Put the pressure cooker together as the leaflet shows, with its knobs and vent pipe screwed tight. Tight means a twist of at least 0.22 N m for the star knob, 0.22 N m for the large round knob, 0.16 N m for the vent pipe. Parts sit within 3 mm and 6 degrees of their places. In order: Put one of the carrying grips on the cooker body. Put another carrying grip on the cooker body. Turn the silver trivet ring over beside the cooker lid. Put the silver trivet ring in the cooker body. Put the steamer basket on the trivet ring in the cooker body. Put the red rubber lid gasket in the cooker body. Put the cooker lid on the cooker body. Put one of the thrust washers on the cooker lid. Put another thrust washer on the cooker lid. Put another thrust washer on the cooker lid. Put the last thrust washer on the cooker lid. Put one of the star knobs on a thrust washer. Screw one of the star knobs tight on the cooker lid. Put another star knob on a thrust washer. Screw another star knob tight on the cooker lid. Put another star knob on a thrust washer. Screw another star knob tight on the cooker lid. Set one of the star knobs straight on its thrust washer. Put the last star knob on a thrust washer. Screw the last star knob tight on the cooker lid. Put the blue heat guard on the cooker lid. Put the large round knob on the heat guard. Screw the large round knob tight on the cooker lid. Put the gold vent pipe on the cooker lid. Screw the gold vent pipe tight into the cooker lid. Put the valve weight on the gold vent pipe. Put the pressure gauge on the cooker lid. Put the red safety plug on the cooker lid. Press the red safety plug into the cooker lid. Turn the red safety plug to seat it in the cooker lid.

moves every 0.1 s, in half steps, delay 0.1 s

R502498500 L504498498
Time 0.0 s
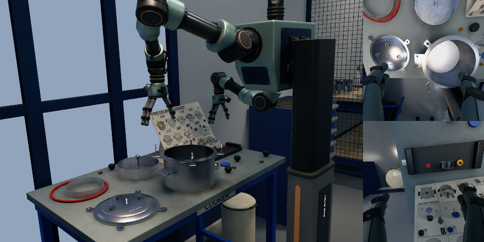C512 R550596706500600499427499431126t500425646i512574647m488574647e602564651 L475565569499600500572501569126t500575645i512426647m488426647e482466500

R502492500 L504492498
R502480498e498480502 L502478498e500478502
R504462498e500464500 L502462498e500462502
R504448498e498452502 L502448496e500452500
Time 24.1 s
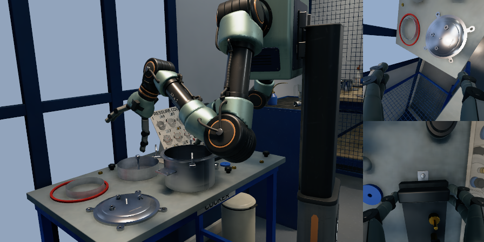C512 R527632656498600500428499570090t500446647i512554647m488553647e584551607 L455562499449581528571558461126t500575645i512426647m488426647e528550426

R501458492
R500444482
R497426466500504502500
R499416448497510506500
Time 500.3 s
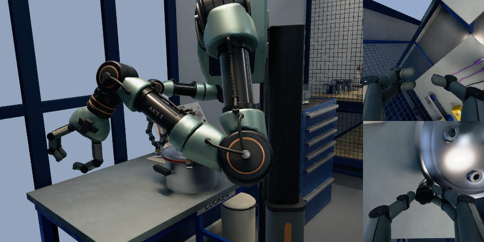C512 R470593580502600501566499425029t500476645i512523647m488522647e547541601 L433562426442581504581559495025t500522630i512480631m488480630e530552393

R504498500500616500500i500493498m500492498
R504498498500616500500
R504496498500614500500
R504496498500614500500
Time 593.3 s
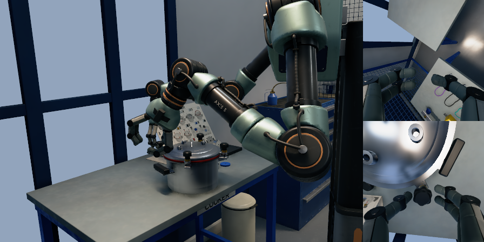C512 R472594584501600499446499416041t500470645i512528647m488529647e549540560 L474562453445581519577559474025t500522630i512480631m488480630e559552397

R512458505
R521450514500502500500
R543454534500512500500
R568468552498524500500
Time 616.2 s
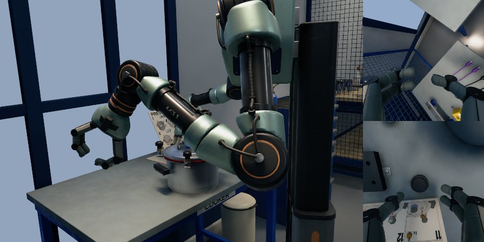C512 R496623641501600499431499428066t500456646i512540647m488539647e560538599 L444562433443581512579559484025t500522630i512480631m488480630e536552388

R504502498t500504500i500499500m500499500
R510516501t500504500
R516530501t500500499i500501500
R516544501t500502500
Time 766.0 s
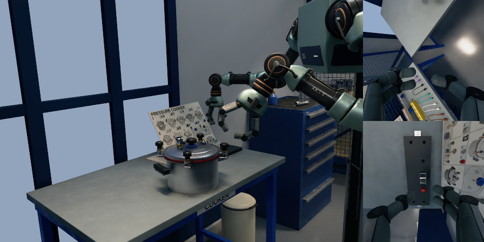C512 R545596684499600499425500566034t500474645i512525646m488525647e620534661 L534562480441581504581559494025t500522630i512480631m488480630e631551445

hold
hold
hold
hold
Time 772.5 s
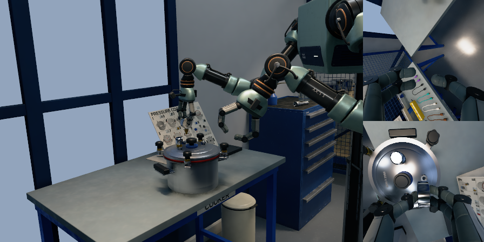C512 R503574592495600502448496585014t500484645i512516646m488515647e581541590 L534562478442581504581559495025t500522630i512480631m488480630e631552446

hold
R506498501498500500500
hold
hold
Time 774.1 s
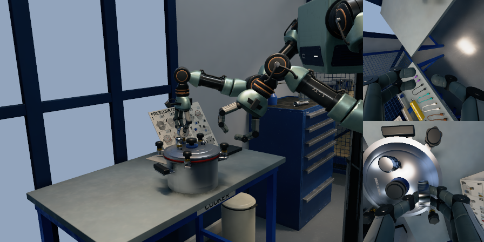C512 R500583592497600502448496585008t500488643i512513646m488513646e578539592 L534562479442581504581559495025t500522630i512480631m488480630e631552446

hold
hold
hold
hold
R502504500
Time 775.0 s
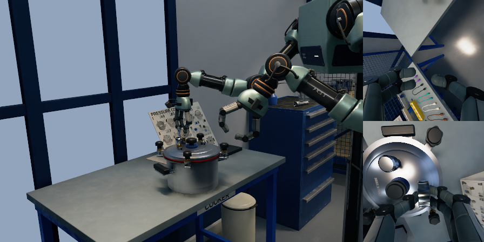C512 R500583591496600502448496585009t500487644i512514646m488514646e578539592 L534562479441581504581559495025t500522630i512480631m488480630e631552446

R500518500
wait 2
R500516500
R500512500
hold
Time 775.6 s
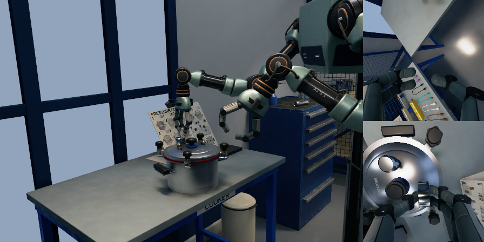C512 R500583591496600502448496585012t500486644i512516646m488515646e578538592 L535562479441581504581559495025t500522630i512480631m488480630e631552446

R500512500
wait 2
R500514500
hold
R498518500
R498522500
R500524500
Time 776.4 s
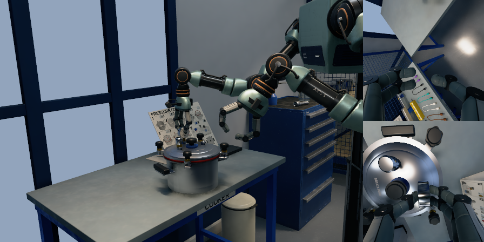C512 R500583591496600502448496585013t500485645i512516646m488516646e578538592 L535562479441581504581559495025t500522630i512480631m488480630e631552446

R500526500
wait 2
R500520500
R500514500
R500508500
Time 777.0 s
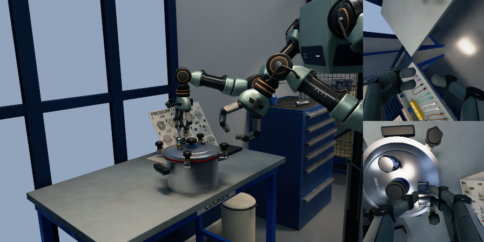C512 R500583591496600502448496585013t500485644i512516646m488516646e578538592 L535562478441581504581559495025t500522630i512480631m488480630e631552446

R500506500
hold
R500506498
hold
hold
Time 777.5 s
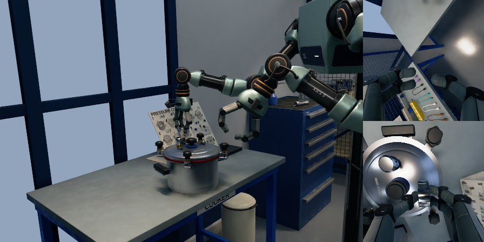C512 R500583591497600502448496585014t500485645i512516646m488516646e578539592 L534562479442581504581559495025t500522630i512480631m488480630e631552446

R500502498
R500498498
R498496498
R498494498
hold
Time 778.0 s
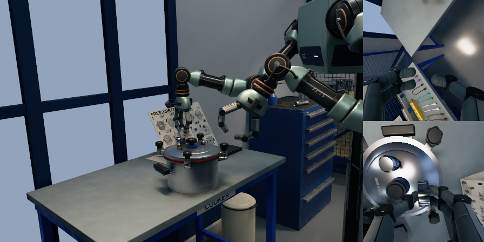C512 R500583591497600502448497585014t500485645i512516646m488516647e578539592 L534562479442581504581559495025t500522630i512480631m488480630e631552446

hold
Rt500512496i500490497m500490497
Rt500500499i500499500m500499500
Rt500499500i500501500m500501500
Rt500498500i500503500m500502500
Rt500497499i500504499m500504499
Rt500493500i500506500m500507500
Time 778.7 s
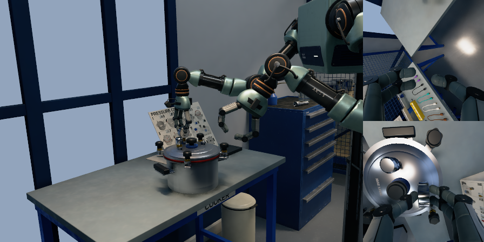C512 R499582591497600502448497585019t500482645i512519647m488518647e578538592 L534562479442581504581559495025t500522630i512480631m488480630e631552446

Ri500505500m500506500
hold
Rm500501500
hold
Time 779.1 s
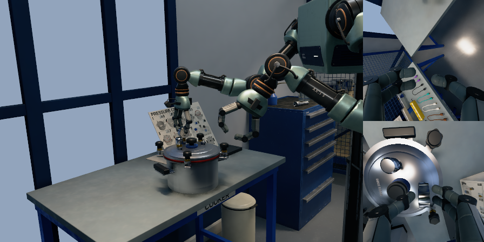C512 R499582591497600502448496585031t500476645i512524647m488524647e578538592 L534562479442581504581559495025t500522630i512480631m488480630e631552446

R504492502
R504480502
R508464505
R509450511
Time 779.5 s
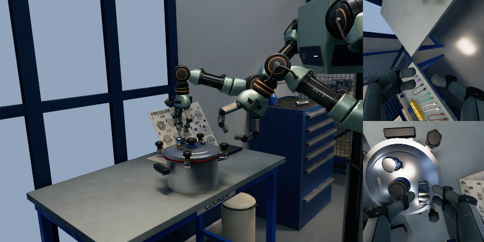C512 R500580591497600502448497585031t500476645i512524647m488524647e578538592 L534562479442581504581559495025t500522630i512480631m488480630e631552446

R519454534502500504500
R534476565505504512500
R546504587507508513500
R552524593506510505500
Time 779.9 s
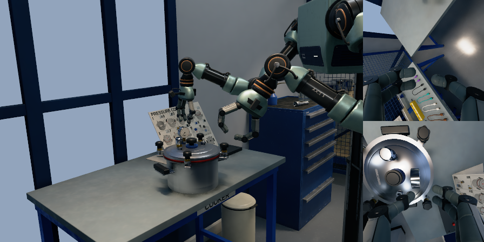C512 R504573600491600505449492586031t500476645i512524647m488524647e581541595 L534562478442581504581558495025t500522630i512480631m488480630e631552446

R550536593500510496500
R548546593493512489500
R546548590491514487500
R550548591493516491500
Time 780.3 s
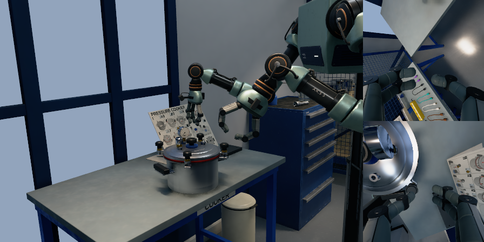C512 R514581619495600504456494590031t500476645i512524647m488524647e590548610 L534562479442581504581559495025t500522630i512480631m488480630e631552446

R554546591496516498500
R554544589498518502500
R550546587500518500500
R548546589500518500500
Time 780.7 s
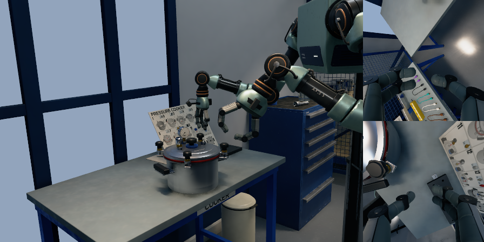C512 R525591638497600501468498595031t500476645i512524647m488524647e600550628 L534562479442581504581559495025t500522630i512480631m488480630e631552446

R544544588500518500500
R546544588500518500500
R548544589498516500500
R550546591498516500500
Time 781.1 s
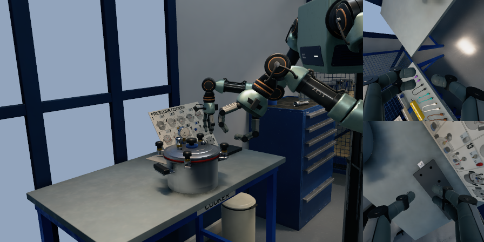C512 R534601656498600501480498598031t500476645i512524647m488524647e611547642 L534562479442581504581559495025t500522630i512480631m488480630e631552446

R548544589500516500500
R550544587500514500500
R551544585500512500500
R549544583500512502500
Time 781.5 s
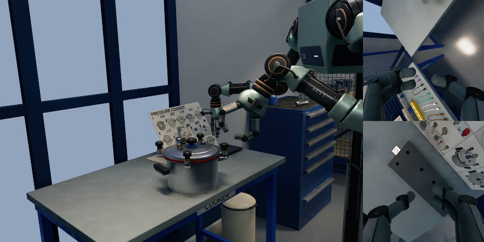C512 R544611675499600501491499600031t500476645i512524647m488524647e618542652 L534562479442581504581559495025t500522630i512480631m488480630e631552446

R543540576502508502500
R536536567502506500500
R528530549
R516526528500502500500
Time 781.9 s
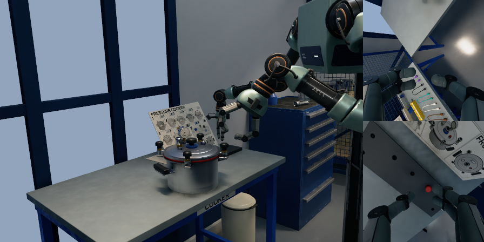C512 R552620691499600500497499600031t500476645i512524647m488524647e620538657 L534562479442581504581559495025t500522630i512480631m488480630e631552446

R509518509
R504508500
hold
hold
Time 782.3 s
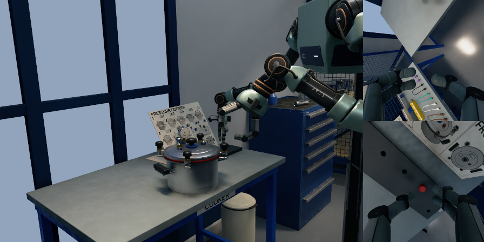C512 R554623693499600500497500600031t500476645i512524647m488524647e618538657 L534562479442581504581559495025t500522630i512480631m488480630e631552446

hold
hold
R506512499
R512526497
R514536497
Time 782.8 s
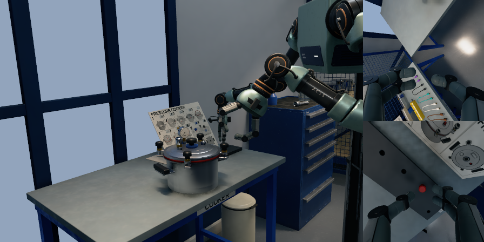C512 R554625693499600500497500600031t500476645i512524647m488524647e618539656 L534562479442581504581559495025t500522630i512480631m488480630e631552446

R512540499
R506532501
R504522498
R502508498
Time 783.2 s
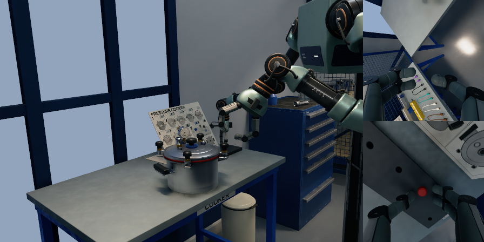C512 R556633693499600500497500600031t500476645i512524647m488524647e615540654 L534562479442581504581559495025t500522630i512480631m488480630e631552446

hold
hold
hold
Rt500504500i500496500m500496500
Ri500495500m500495500
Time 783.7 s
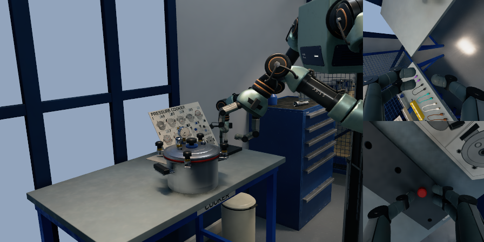C512 R556633693498600501497499600031t500476645i512524647m488524647e615540653 L534562479442581504581559495025t500522630i512480631m488480630e631552446

Rt500504500
R504502498t500504500i500495500m500495500
Rt500504500i500500501m500495500
Rt500504500i500501500m500495500
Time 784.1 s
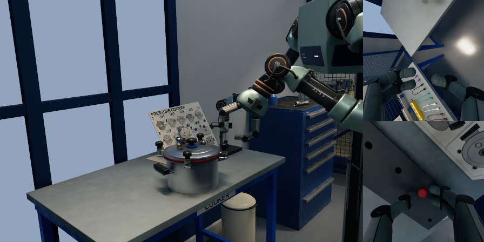C512 R556633693498600501497499600021t500480645i512519647m488519646e615540653 L534562479442581504581559495025t500522630i512480631m488480630e631552446

Rt500504500m500495500
Rt500504500m500495500
Rt500499500m500495500
Rt500499500m500495500
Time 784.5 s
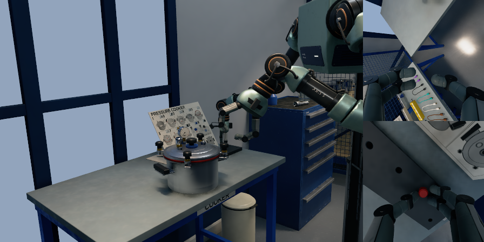C512 R556633693498600500497500600015t500484645i512520646m488513646e615540653 L534562479442581504581559495025t500522630i512480631m488480630e631552446

Rm500495500
Rm500495500
Rm500495500
Rt500501500i500499500m500500499
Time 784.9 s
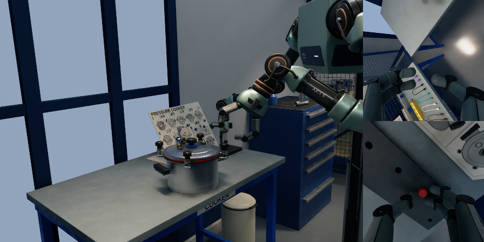C512 R556633693498600500497499600013t500483645i512520646m488507646e615540653 L534562479442581504581559495025t500522630i512480631m488480630e631552446

Rt500505499i500497500m500499499
Rt500508497i500494498m500496498
Rt500509497i500494498m500495498
Rt500508497i500494498m500495498
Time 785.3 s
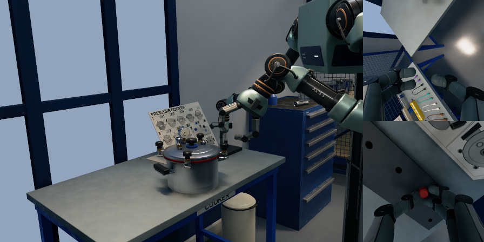C512 R556633693499600500497500600007t500486644i512516645m488504645e615540653 L534562479442581504581559495025t500522630i512480631m488480630e631552446

hold
hold
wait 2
R504498502
hold
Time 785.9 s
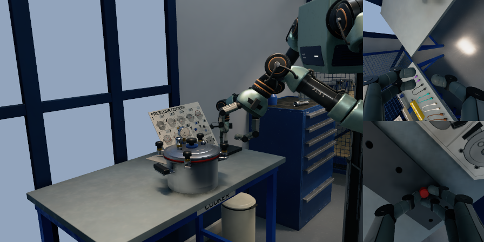C512 R556633693499600500497500600004t500487644i512516645m488501644e615540653 L534562479442581504581559495025t500522630i512480631m488480630e631552446

hold
R502498502
hold
hold
